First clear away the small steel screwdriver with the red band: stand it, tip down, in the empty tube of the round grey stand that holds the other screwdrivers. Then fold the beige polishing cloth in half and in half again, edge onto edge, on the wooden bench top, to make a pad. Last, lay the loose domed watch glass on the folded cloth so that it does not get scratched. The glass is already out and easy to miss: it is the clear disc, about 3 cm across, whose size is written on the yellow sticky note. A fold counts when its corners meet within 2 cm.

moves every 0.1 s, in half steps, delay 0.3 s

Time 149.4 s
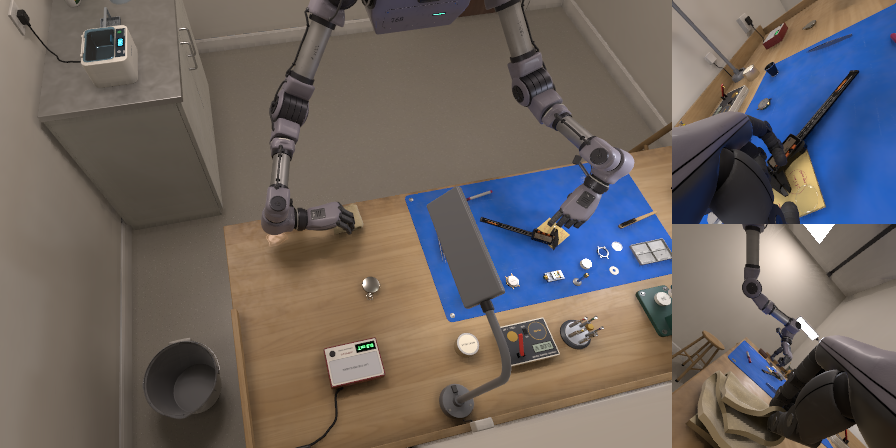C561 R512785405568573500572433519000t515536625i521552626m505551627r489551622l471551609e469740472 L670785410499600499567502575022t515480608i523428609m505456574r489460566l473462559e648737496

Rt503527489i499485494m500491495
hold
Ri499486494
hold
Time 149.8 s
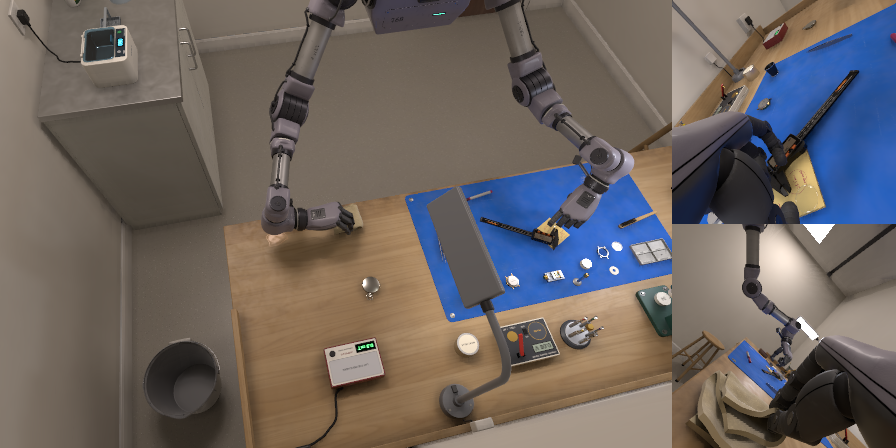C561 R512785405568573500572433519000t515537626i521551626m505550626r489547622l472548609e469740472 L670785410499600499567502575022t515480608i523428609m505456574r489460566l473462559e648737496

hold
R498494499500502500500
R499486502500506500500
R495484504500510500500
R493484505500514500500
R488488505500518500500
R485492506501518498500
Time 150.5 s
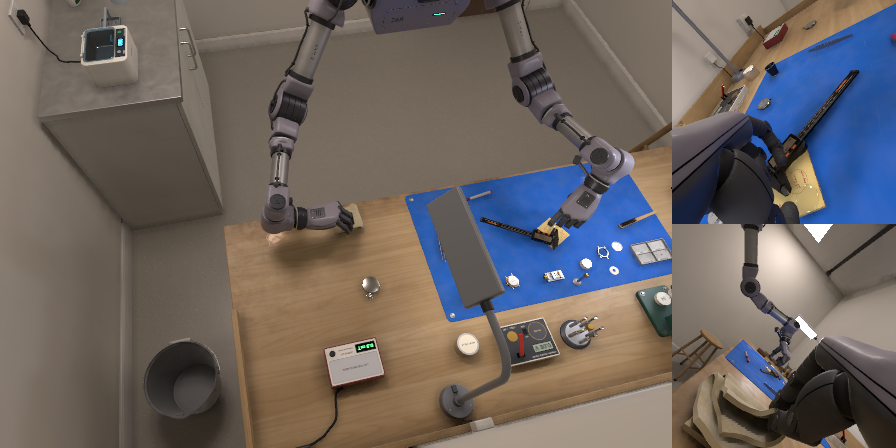C561 R512783405568573499572433517000t515537625i521550625m505549626r489547622l472548609e467741474 L670785409499600499567502575022t515480608i523428609m505456574r489460566l473462559e648737496

R485496506499516497500
R488496505498514499500
R494498503500510500500
R496500503
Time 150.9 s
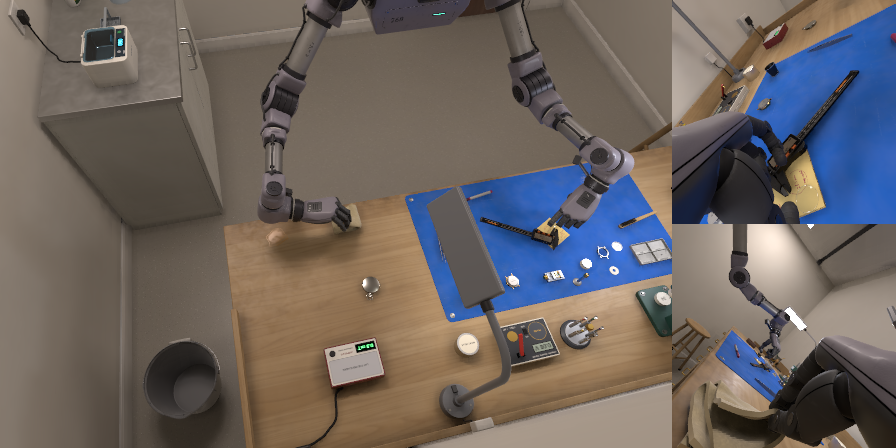C561 R510781406567573491574433509000t515537625i521550625m505549626r489547622l472548609e460741482 L670785410499600499567502575022t515480608i523428609m505456574r489460566l473462559e648736496

hold
hold
hold
hold
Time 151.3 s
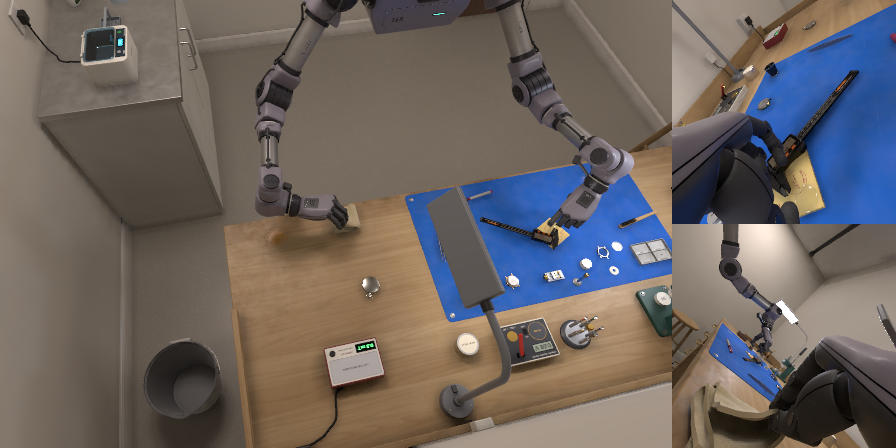C561 R508780406567573486574433503000t514537625i521550625m505550626r489547622l472548609e456741486 L670785410499600499567502575022t515480608i523428609m505456574r489460566l473462559e648737496

R502502505500502500500
R503506511500504500500
R503512511
R503516504
R503518499
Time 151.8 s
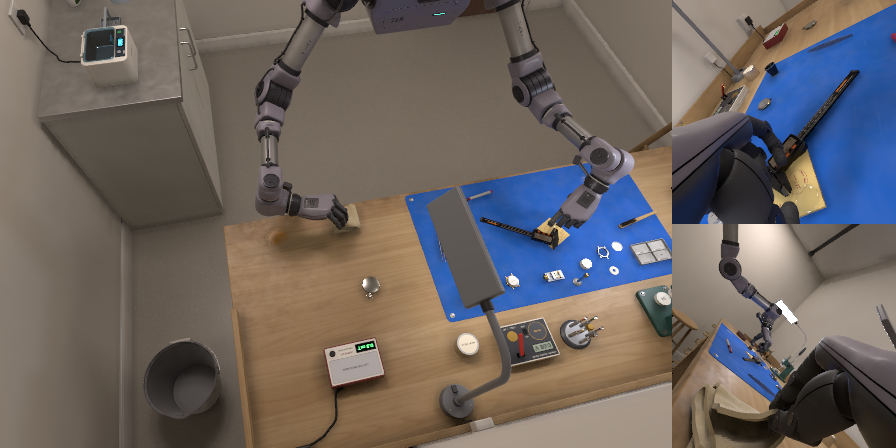C561 R508781407567573485574433503000t514537625i521550625m505550626r489547622l472548609e456741487 L670785409499600499567502575022t515480608i523428609m505456574r489460566l473462559e648737496

R501516498
R500510500
hold
hold
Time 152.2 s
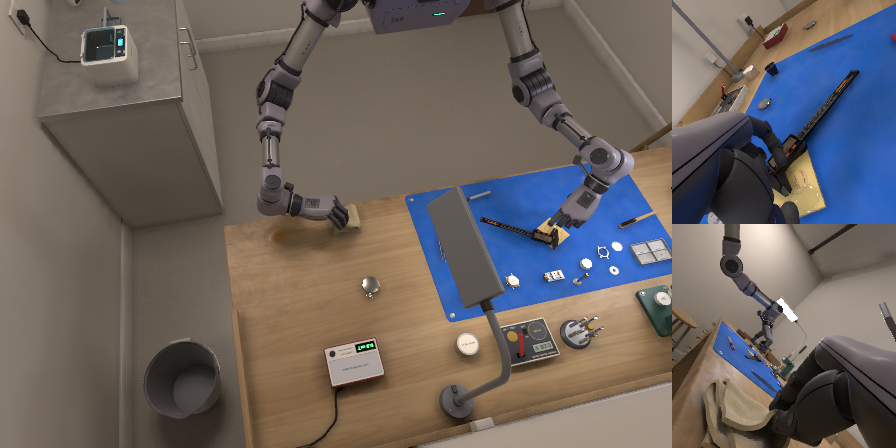C561 R509784408567573485574433502000t514537625i521550625m505550626r489547622l472548609e456742488 L670785410499600499567502575022t515480608i523428609m505456574r489460566l473462559e648737496

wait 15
R501494498504500500500
R502486497512500500500
R503480495518500501500
R504478493521500500500
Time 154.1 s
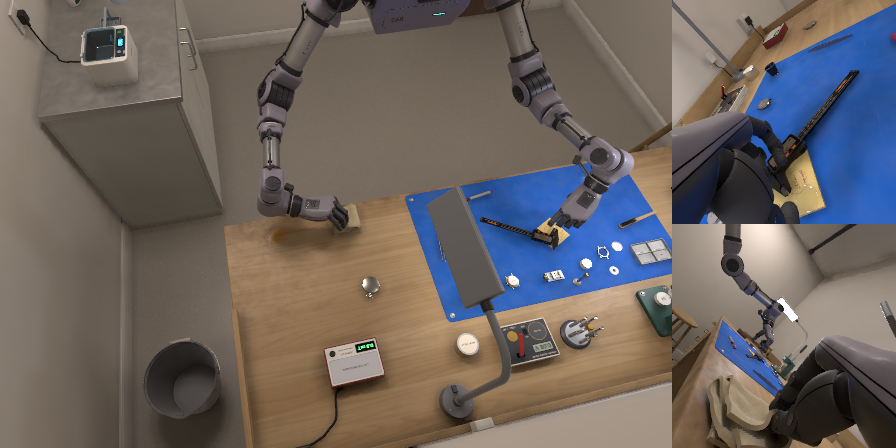C561 R509785408566573485574433502000t514537625i521550625m505550626r489547622l472548609e457742488 L670785410499600499567502575022t515480608i523428609m505456574r489460566l473462559e648737496

R503482495523502499500
R502486497525502500500
R501488498525500500500
R501490498523500499500
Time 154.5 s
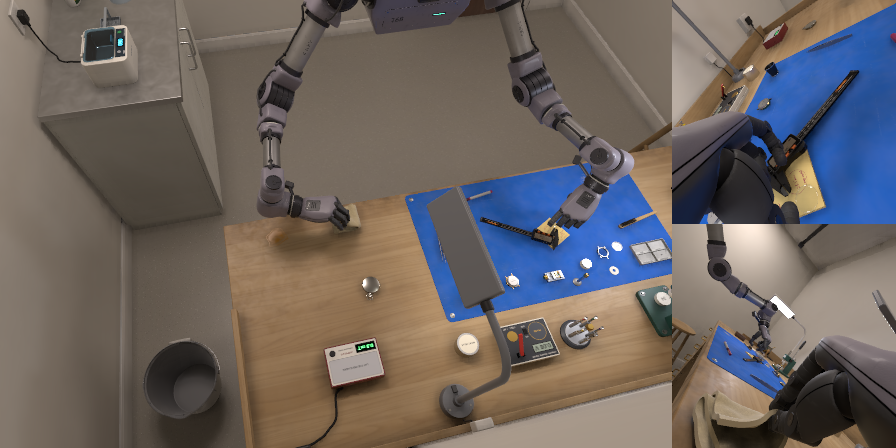C561 R509781407567574495574433493000t514537625i521550625m505550626r489547622l472548609e457742486 L670785410499600499567502575022t515480608i523428609m505456574r489460566l473462559e648737496

R501490498523502499500
R501490498523502499500
R501492498521502500500
R501496498513500501500
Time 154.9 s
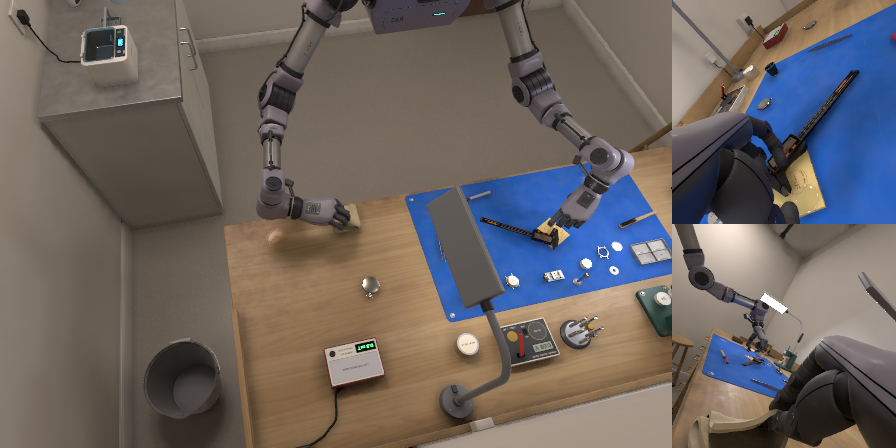C561 R509778407567574508574435481000t514537625i521550625m505550626r489547622l472548609e458741483 L670785410499600499567502575022t515480608i523428609m505456574r489460566l473462559e648737496

R500498500507500499500
hold
hold
hold
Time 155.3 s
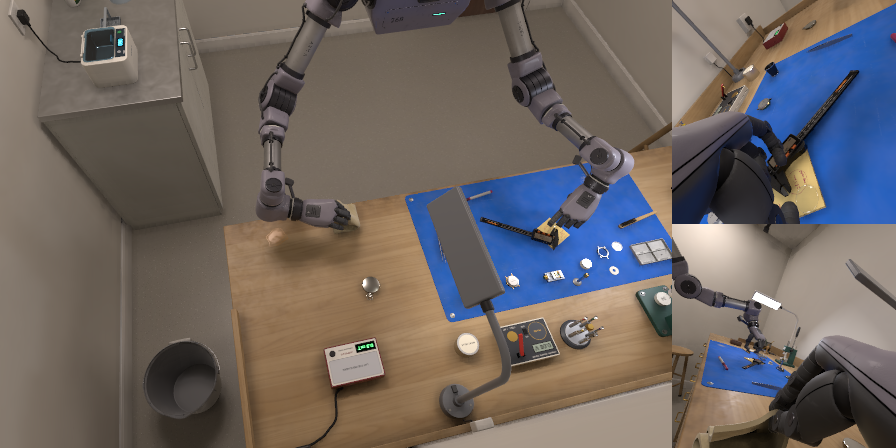C561 R510777407567573517574439472000t514537625i521550625m505549626r489547622l472548609e459741481 L670785410499600499567502575022t515480608i523428609m505456574r489460566l473462559e648737496

R498504499500498500500
R495510497
R494514494500496500500
R493518496499494502500
R494518494497494501500
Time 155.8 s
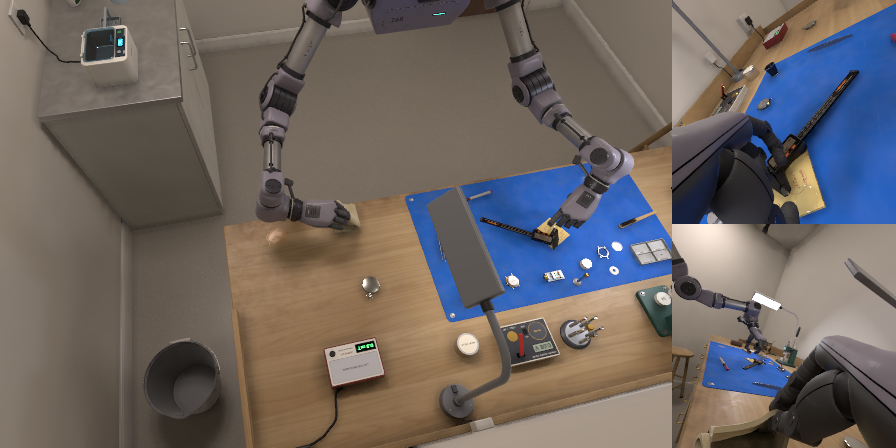C561 R509777407567572517574438472000t514537625i521550625m505549626r489547622l472548609e460741481 L670785410499600499567502575022t515480608i523428609m505456574r489460566l473462559e648737496

R495518493493494501500
R497514489491492500500
R497514489488490500500
R499512490488490500500
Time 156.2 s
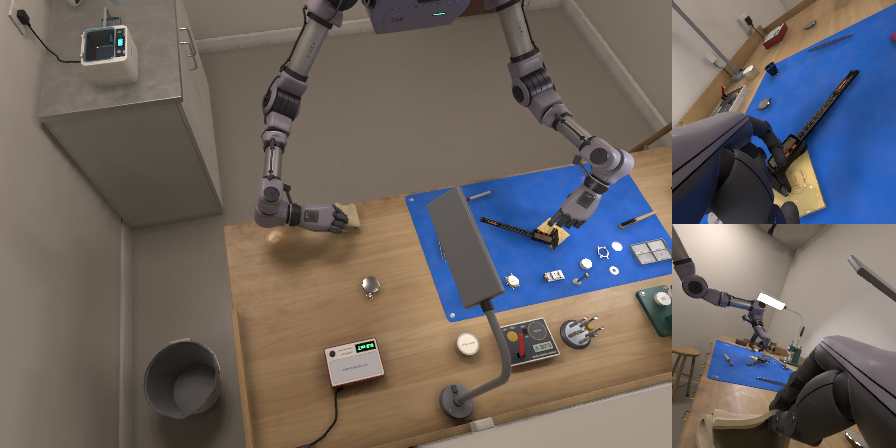C561 R508781406566572519575438476000t514537625i521550625m505549626r489547622l472548609e463740477 L670785410499600499567502575022t515480608i523428609m505456574r489460566l473462559e648737496

R499510493491492500500
R499506497
hold
hold
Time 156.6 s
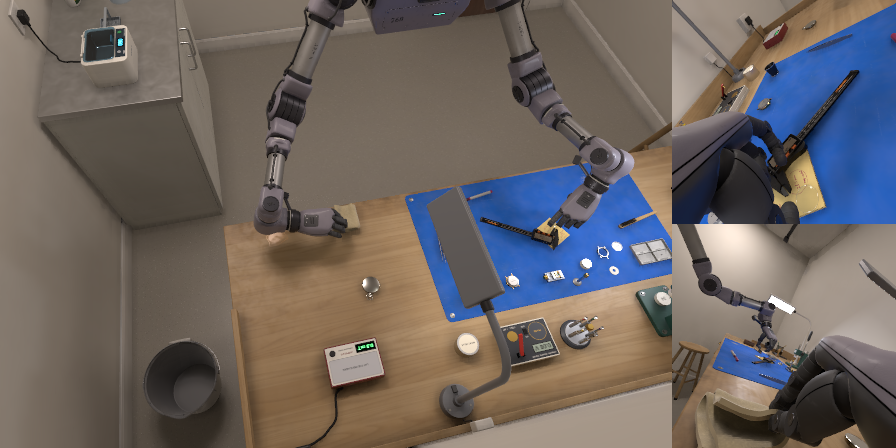C561 R507784404565574517576436486000t514537625i521550625m505549626r489547622l472548609e467739471 L670785410499600499567502575022t515480608i523428609m505456574r489460566l473462559e648737496

hold
R501500498491498500500
R502500497482498499500
R501502498476498498500
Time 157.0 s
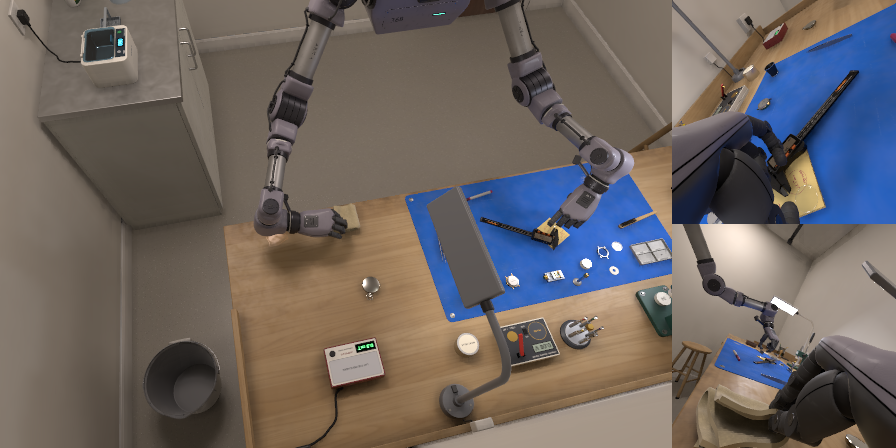C561 R507784404565574517576436487000t514537625i521550625m505549626r489547622l472548609e468738470 L670785410499600499567502575022t515480608i523428609m505456574r489460566l473462559e648737496

R500502500477498496500
R500502500474498497500
R499500502474500497500
R498502503474500497500
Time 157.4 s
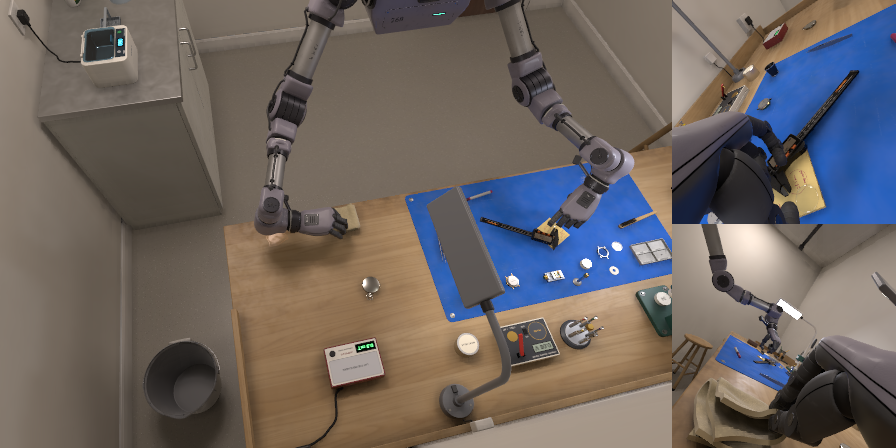C561 R508785403566575509575434497000t514537625i521550625m505549626r489547622l472548609e467738471 L670785410499600499567502575022t515480608i523428609m505456574r489460566l473462559e648737496

R500504504474500497500
R501502503477500496500
R501500503481500497500
R500500500489500499500
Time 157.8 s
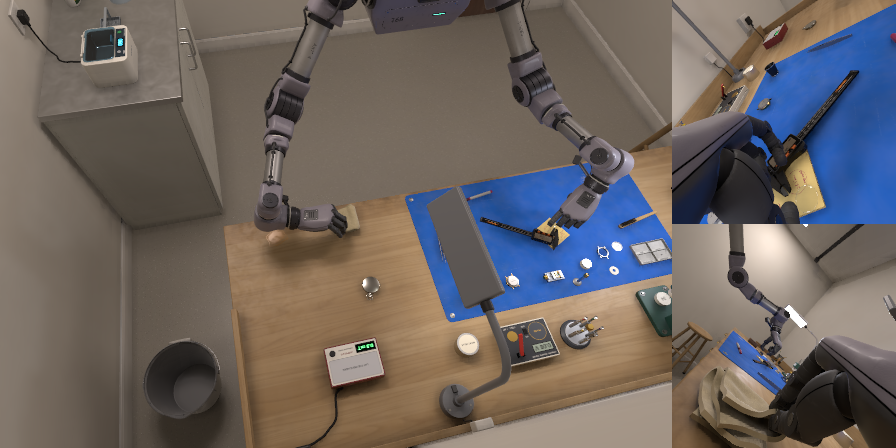C561 R507785403567574495574433510000t514537625i521550625m505549626r489547622l472548609e465740474 L670785410499600499567502575023t515480608i523428609m505456574r489460566l473462559e648737495

hold
hold
R500500500
hold
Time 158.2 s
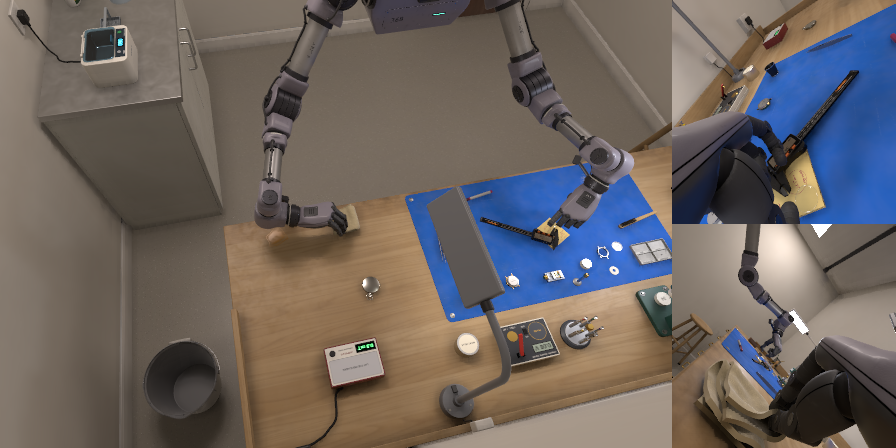C561 R508785403568572487573434517000t514537625i521550625m505549626r489547622l472548609e463741477 L670785410499600499567502575022t515480608i523428609m505456574r489460566l473462559e648737496

R498500503503504499500
R496498507509510500500
R493496512513516501500
R493496512513516501500
R495498509510512499500
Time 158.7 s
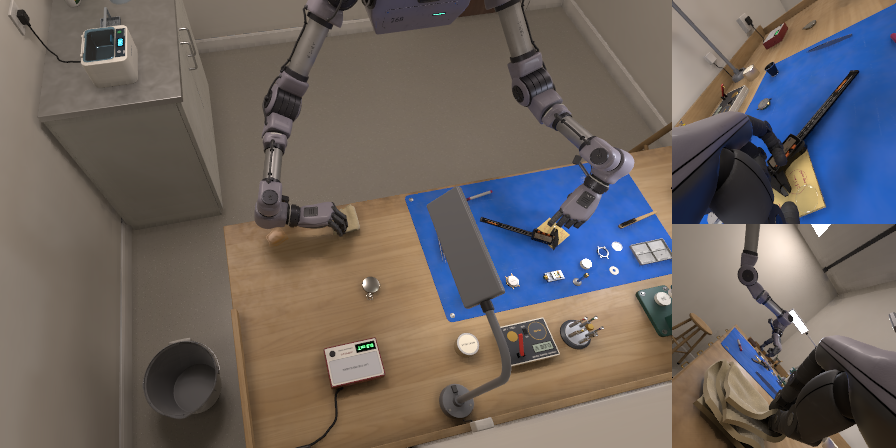C561 R508785403568572486573434516000t514537625i521550625m505549626r489547622l472548609e463741478 L670785410499600499567502575022t515480608i523428609m505456574r489460566l473462559e648737496

hold
hold
R500500500500500500500
R498500499502498501500
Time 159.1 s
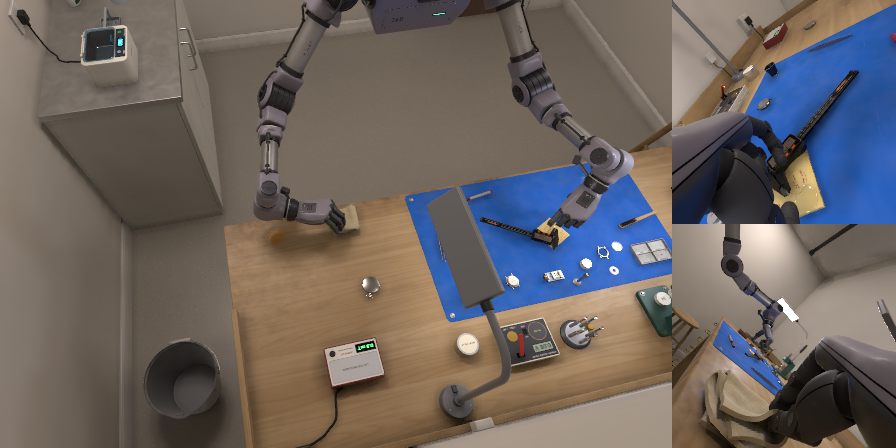C561 R506784405567573486574433502000t514537625i521549625m505549626r489547622l472548609e458741484 L670785410499600499567502575022t515480608i523428609m505456574r489460566l473462559e648737496

R498502495506496501500
R501500489511492501500
R504500489512490500500
R502500492509492500500
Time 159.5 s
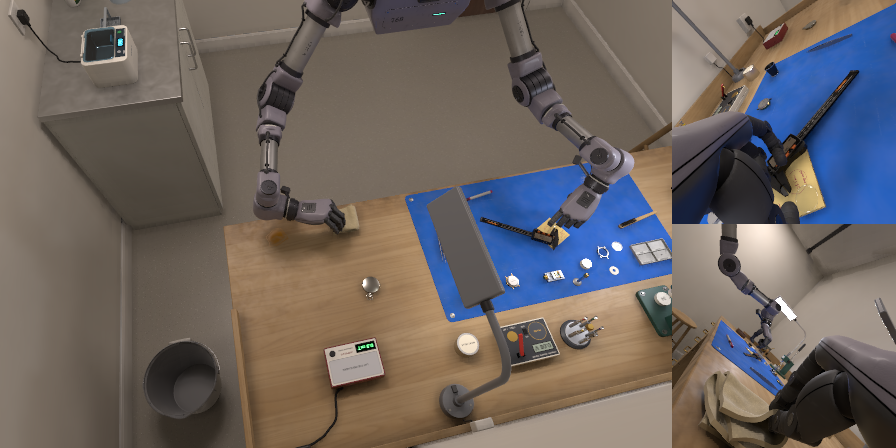C561 R506784405567573486574433501000t514537625i521549625m505549626r489547622l472548609e458741484 L670785410499600499567502575022t515480608i523428609m505456574r489460566l473462559e648737496

R499500497506496501500
R500500500
hold
hold
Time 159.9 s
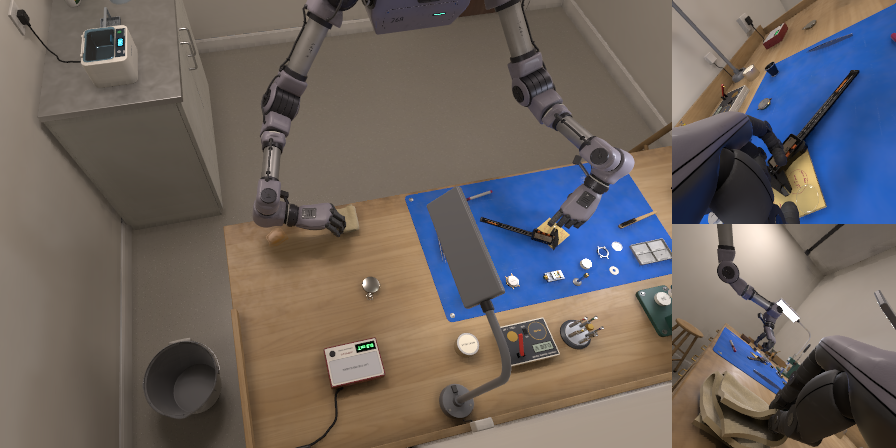C561 R506785403567574496574433501000t514537625i521550625m505549626r489547622l472548609e462740478 L670785409499600499567502575022t515480608i523428609m505456574r489460566l473462559e648737496

R503498499t503525490i499487495m500493496r500501500l500501500
R504496500t502515494i500496498m500500498r499506500l499507501
R506494501t501500498i501508500m500511500r499516502l497513501
R504494500t501491499i501510499m500512500r498517500l497514500
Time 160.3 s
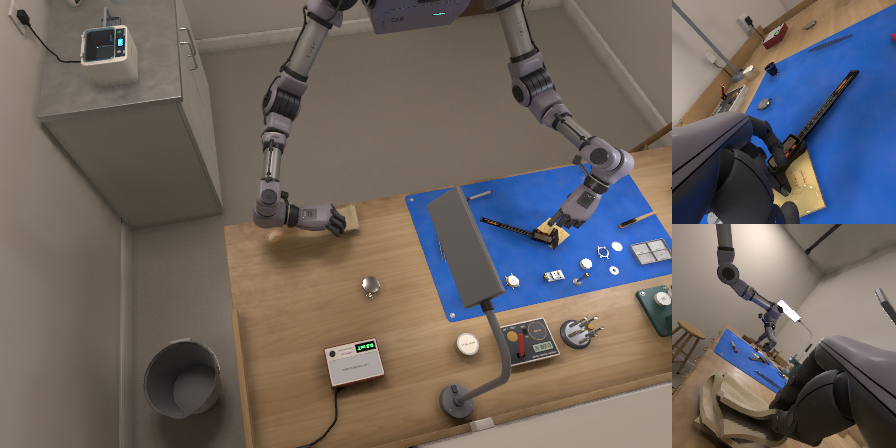C561 R506785403567574497574433500000t514537625i521550625m505549626r489547622l472548609e463740477 L670785410499600499567502575022t515480608i523428609m505456574r489460566l473462559e648737496

R505494498t501489500i501515500m500512499
Rt501490501i501512500m500508500
R503498499t500496500i501506500l499504500
Rm500502500r500501500
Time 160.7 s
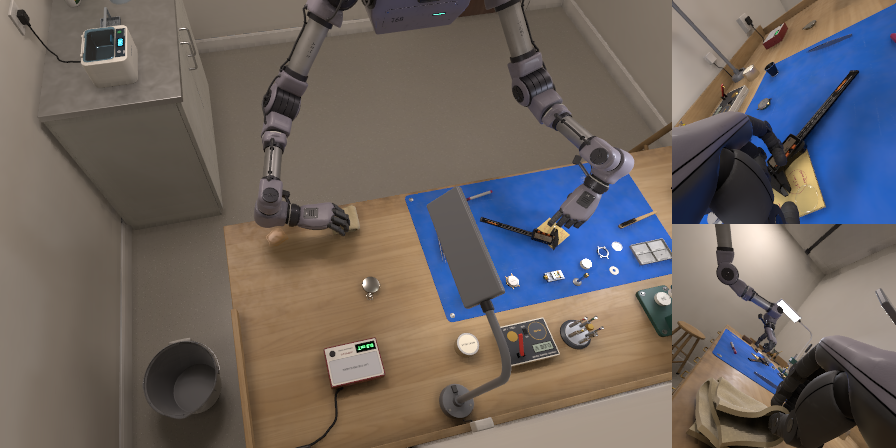C561 R508783404567574497575433500010t515534624i521558625m505560626r488562622l469561610e463741478 L670785410499600499567502575022t515480608i523428609m505456574r489460566l473462559e648737496

Ri500499500
hold
hold
R497496501t500498500i500502500m500503500r500503500l499503500
R494494499t500494500i501506500m500506500r499506500l499507500
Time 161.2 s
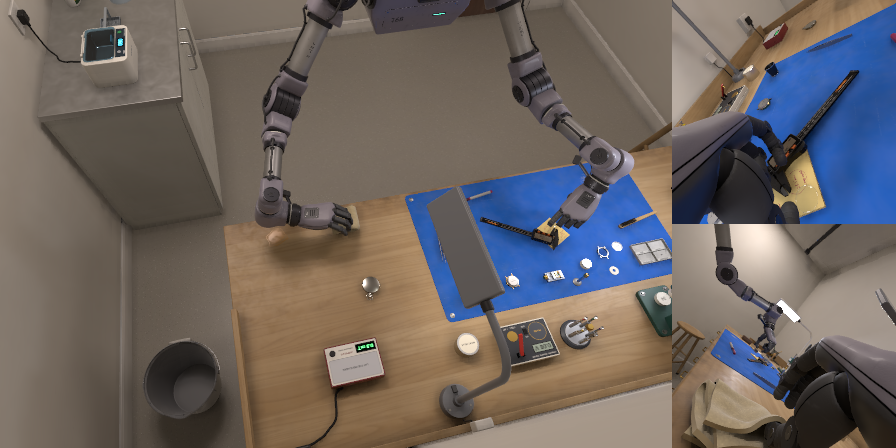C561 R508783403567574497574433500023t515528624i522566625m505566625r488566622l468566610e463741478 L670785410499600499567502575022t515480608i523428609m505456574r489460566l473462559e648737496

R488494498t500491500i501509500m500509500r499509500l498509500
R488496498498498499500t500491500i501508500m500508500r499508500l498508500
R485498503494496499500
R482502508489492499500
R477508517488488498500
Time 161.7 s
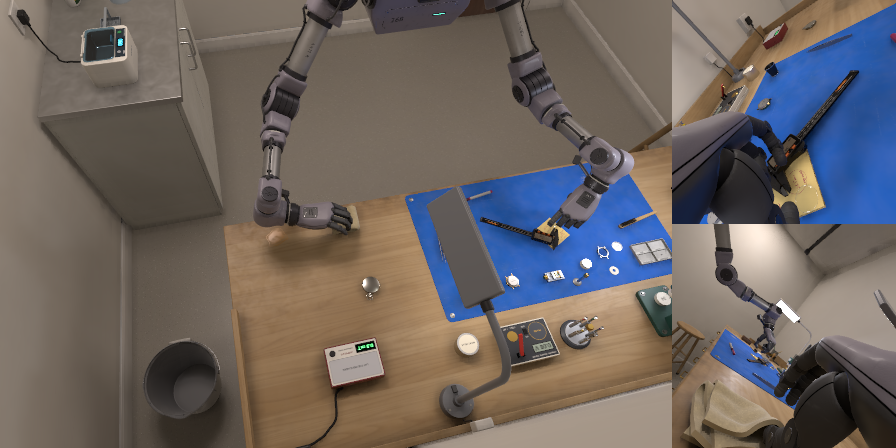C561 R507782403567574497575433500033t515523624i523571625m505571625r487571622l467572610e462740478 L670785410499600499567502575022t515480608i523428609m505456574r489460566l473462559e648737496

R477512521487488499500
R482516524
R488518525
R495516522
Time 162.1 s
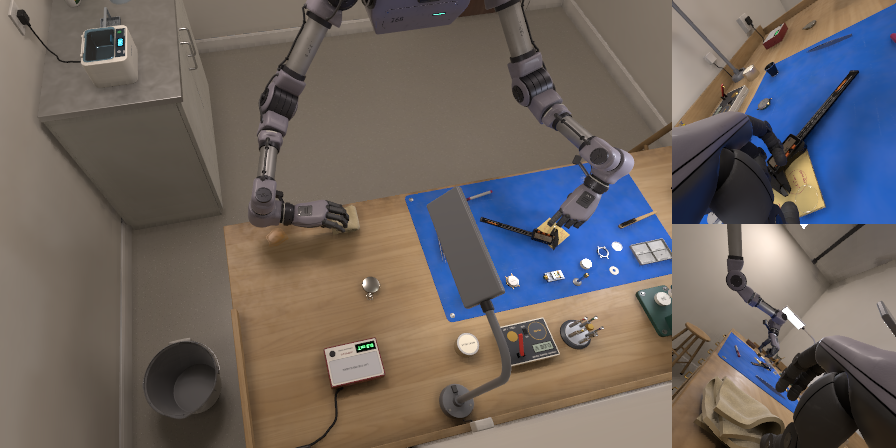C561 R503782405568573496573433509044t515517624i523576625m505576625r487576622l466577610e461739477 L670785410499600499567502575022t515480608i523428609m505456574r489460566l473462559e648737496

R496512516
hold
R499502502500498500500
R500500500
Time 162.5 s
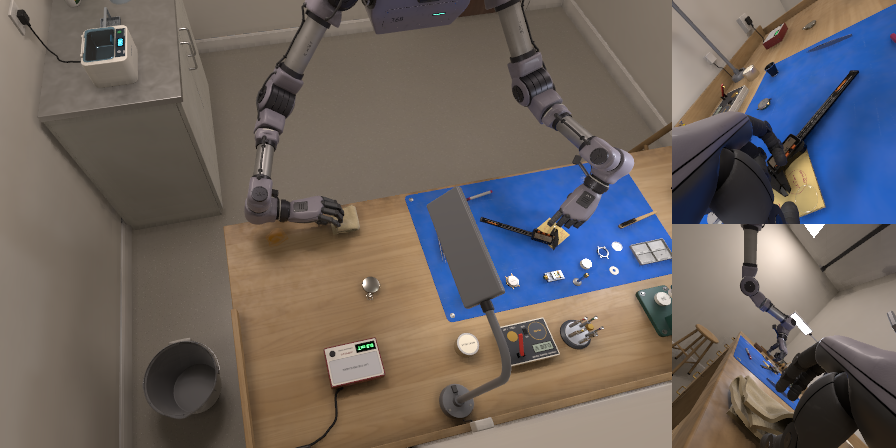C561 R500786410568573495573433513044t515517624i523576625m505576625r487576622l466577610e459739480 L670785410499600499567502575022t515480608i523428609m505456574r489460566l473462559e648737496

hold
hold
R505500503
R511500504
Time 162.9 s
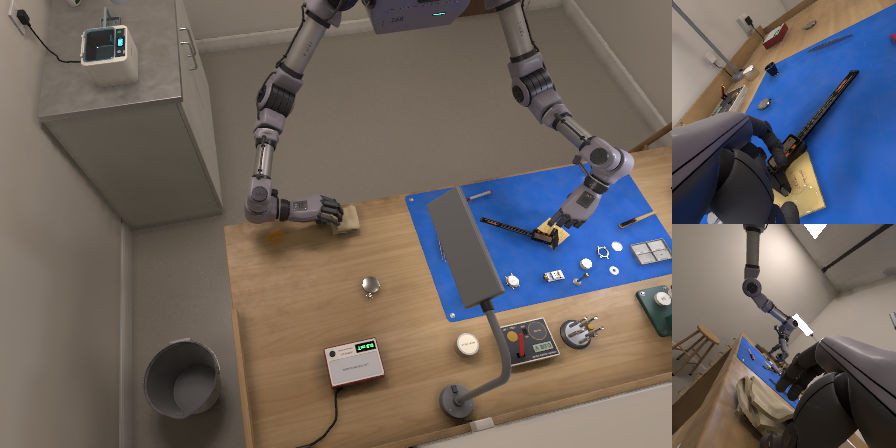C561 R500787411568573495573433514044t515517624i523576625m505576625r487576622l466577610e458739480 L670785410499600499567502575022t515480608i523428609m505456574r489460566l473462559e648737496

R513500505
R510498506
R508494507
R505494507
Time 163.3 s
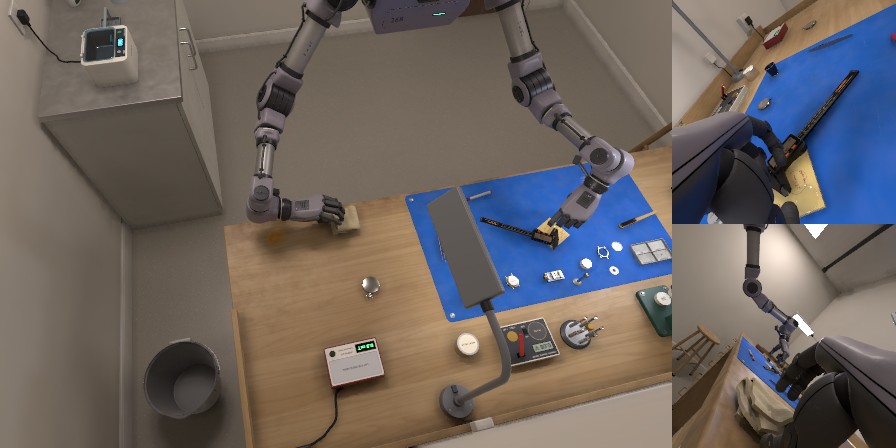C561 R501787411568573496573433514044t515517624i523576625m505576625r487576622l466577610e458740481 L670785410499600499567502575022t515480608i523428609m505456574r489460566l473462559e648737496

R503496506
R502496508
R502496508
R501498510
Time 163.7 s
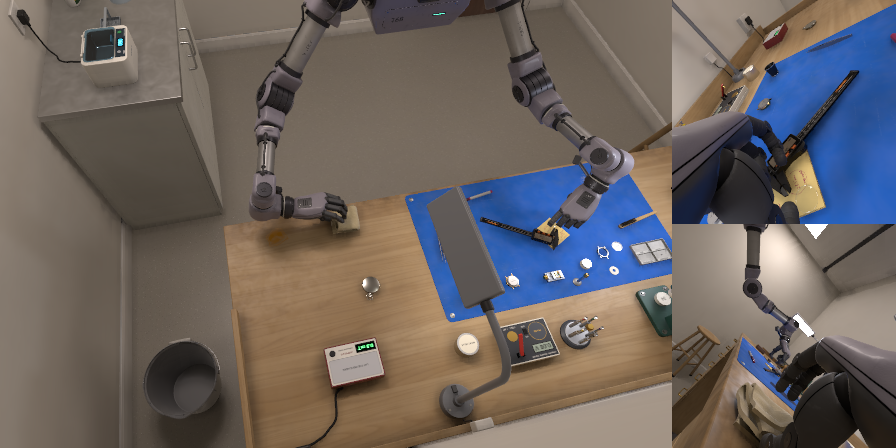C561 R503786413568573496573433514044t515517624i523576625m505576625r487576622l466577610e458740483 L670785410499600499567502575022t515480608i523428609m505456574r489460566l473462559e648737496

R503500511
R502500508
R502500505
hold
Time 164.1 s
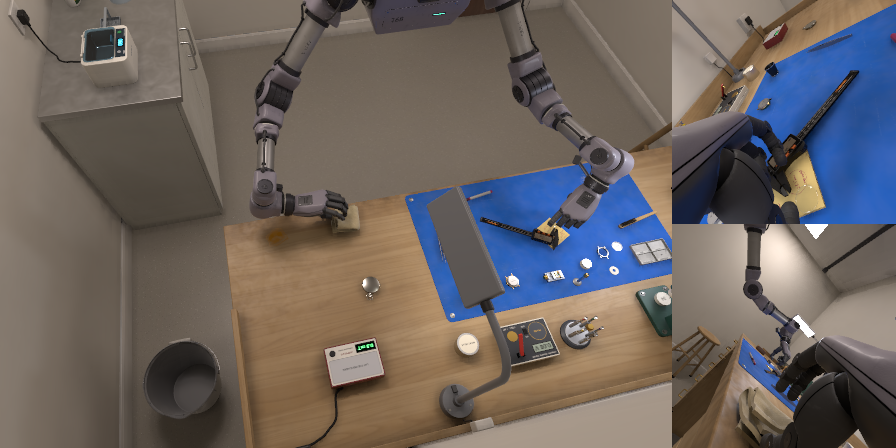C561 R503785415568573496573433514044t515517624i523576625m505576625r487576622l466577610e456741485 L670785410499600499567502575022t515480608i523428609m505456574r489460566l473462559e648737496

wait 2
R500502500
R498504499
R496504500
R494504499
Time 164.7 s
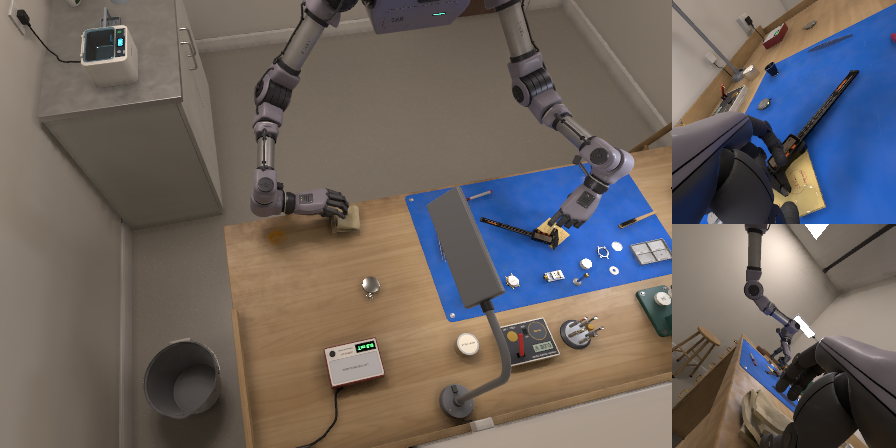C561 R503785416568573496573433514044t515517624i523576625m505576625r487576622l466577610e455741487 L670785410499600499567502575022t515480608i523428609m505456574r489460566l473462559e648737496

R493502501
R491500500
R489496499
R488490498
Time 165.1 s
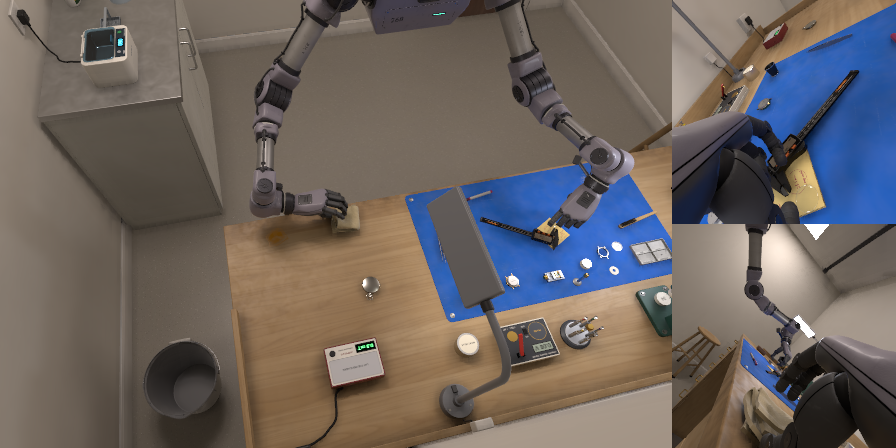C561 R503786416568573496573433514044t515517624i523576625m505576625r487576622l466577610e456741486 L670785410499600499567502575022t515480608i523428609m505456574r489460566l473462559e648737496

R488488498
R488490498
hold
hold
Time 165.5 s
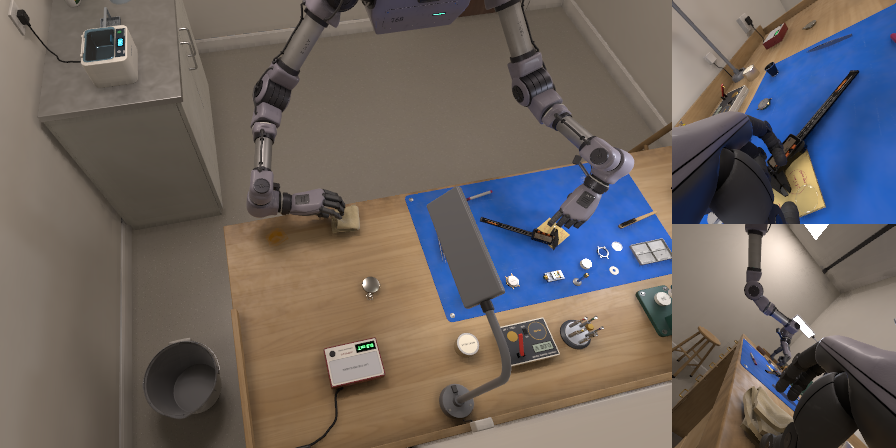C561 R501785415568573495573433514044t515517624i523576625m505576625r487576622l466577610e455740486 L670785410499600499567502575022t515480608i523428609m505456574r489460566l473462559e648737496

hold
R504498509
R505498519
R509498530
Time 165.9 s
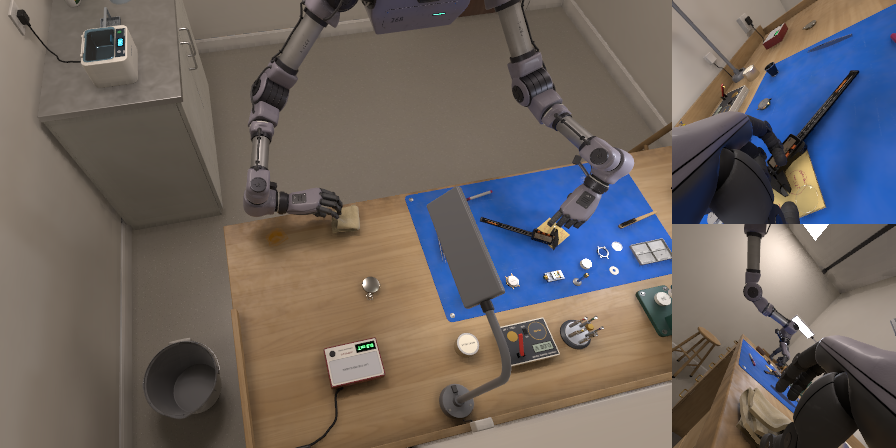C561 R499784415568573496573433514044t515517624i523576625m505576625r487576622l466577610e453739486 L670785410499600499567502575022t515480608i523428609m505456574r489460566l473462559e648737496

R511496534
R515496531
R519498524
R523502517
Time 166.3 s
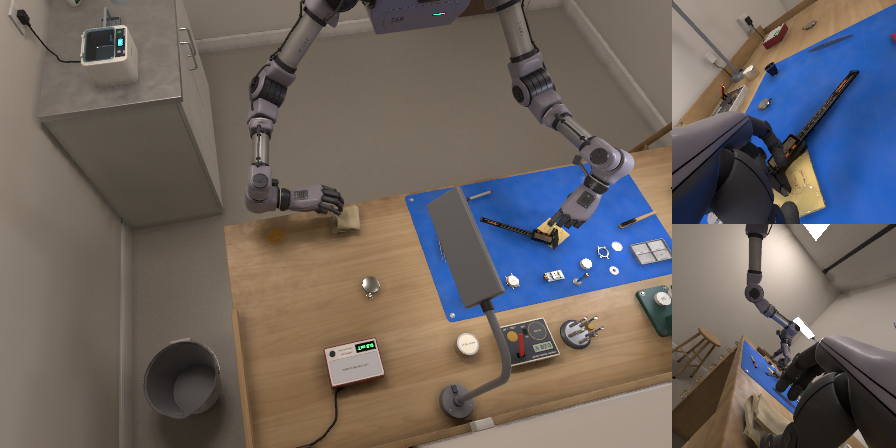C561 R500783419568573496573433514044t515517624i523576625m505576625r487576622l466577610e451739490 L670785410499600499567502575022t515480608i523428609m505456574r489460566l473462559e648737496

R524504511
R519504503
R513502498
R507502492
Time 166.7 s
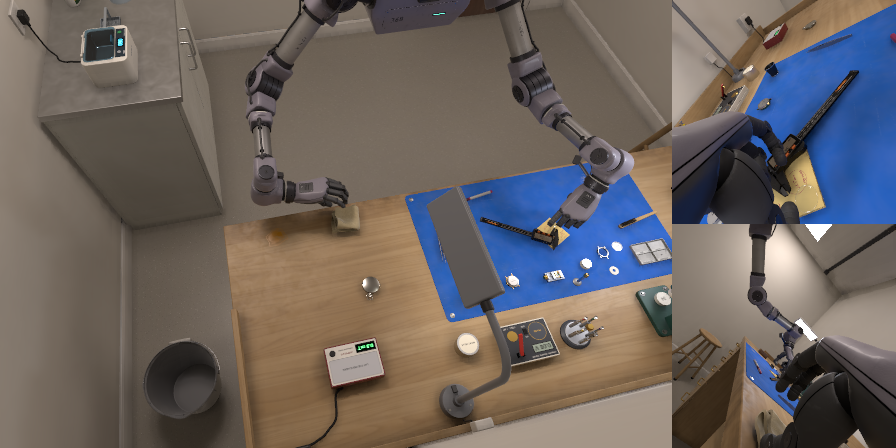C561 R504783424568573495573433514044t515517624i523576625m505576625r487576622l466577610e449739495 L670785410499600499567502575022t515480608i523428609m505456574r489460566l473462559e648737496

R500502491
R499502490
R498500492
R498500492
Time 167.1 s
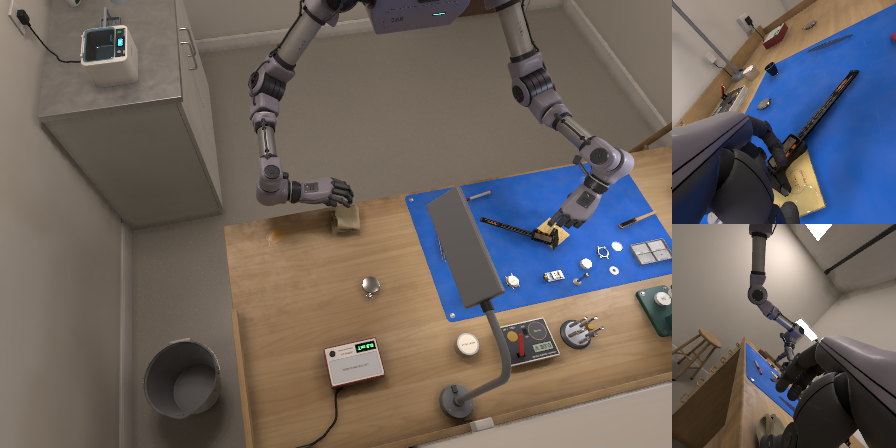C561 R507784424568573496573433514044t515517624i523576625m505576625r487576622l466577610e451741495 L670785410499600499567502575022t515480608i523428609m505456574r489460566l473462559e648737496

R498502492
R498500495
R499500497
hold
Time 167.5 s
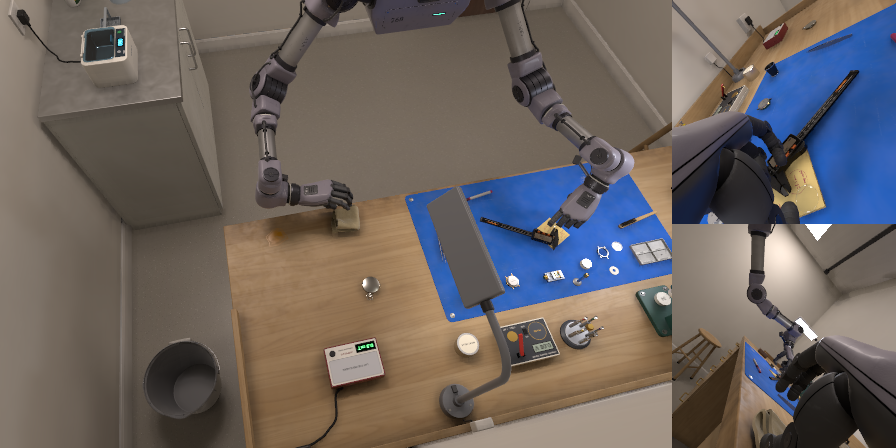C561 R507784422568573496573433514044t515517624i523576625m505576625r487576622l466577610e452741494 L670785410499600499567502575022t515480608i523428609m505456574r489460566l473462559e648737496

hold
R500498504
R498498508
R496500511
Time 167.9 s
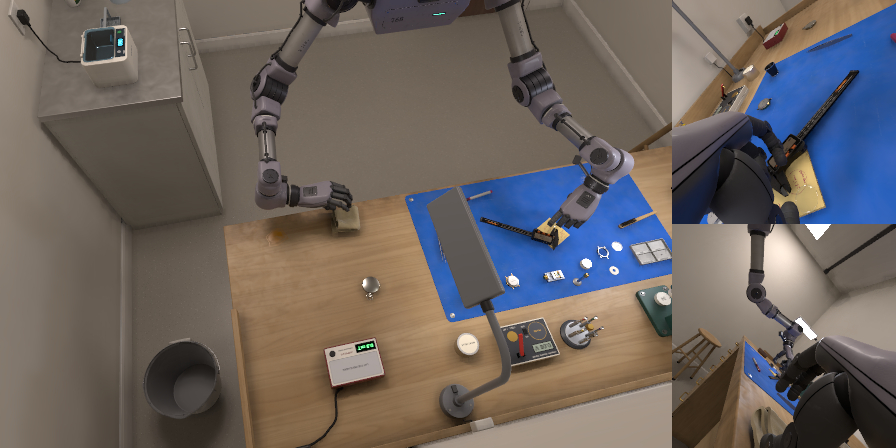C561 R506784421568573496573433514044t515517624i523576625m505576625r487576622l466577610e452741493 L670785410499600499567502575022t515480608i523428609m505456574r489460566l473462559e648737496

R496500511
R492498510
R488494505
R482492499
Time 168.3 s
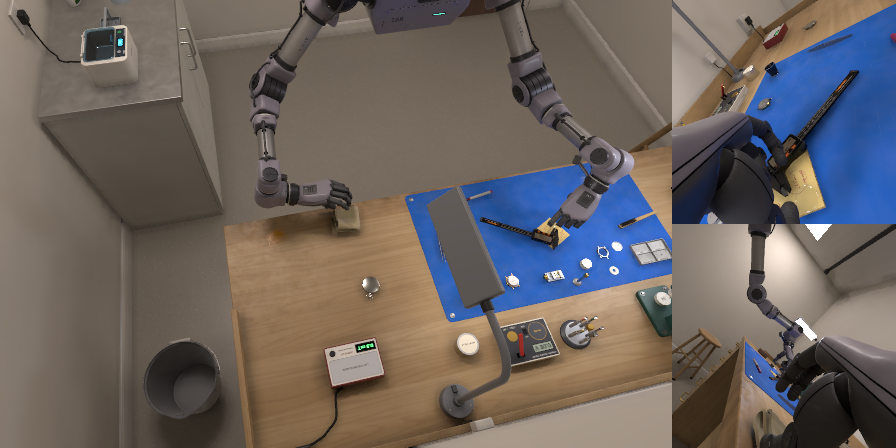C561 R506784423568573495573433514044t515517624i523576625m505576625r487576622l466577610e451741494 L670785410499600499567502575022t515480608i523428609m505456574r489460566l473462559e648737496

R476490494
R474490485
R475492475
R481494469
